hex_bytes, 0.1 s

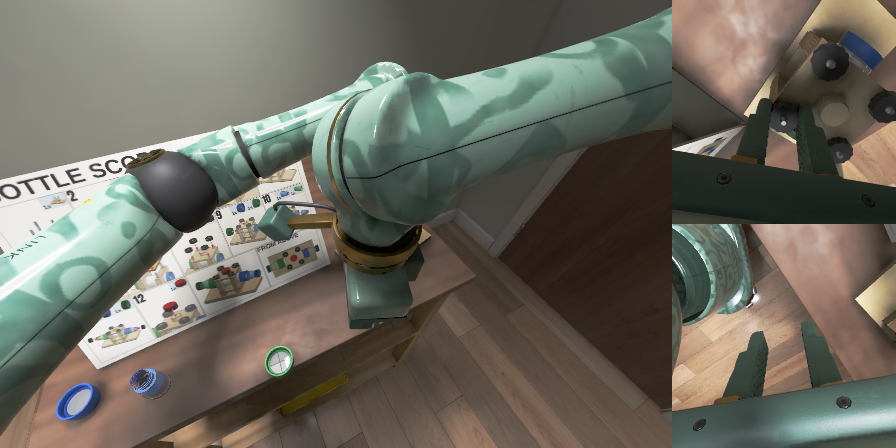R 31 295 136, 0 100 1, -6 -1 100, 31. L 66 350 355, 0 100 0, 86 0 -50, 23. Base. Head 3 48. Camera 1222, 0 74 67, 100 0 0

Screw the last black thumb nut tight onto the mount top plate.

800800800800800800B6E8008008007FF8009AEFEE800800800800800
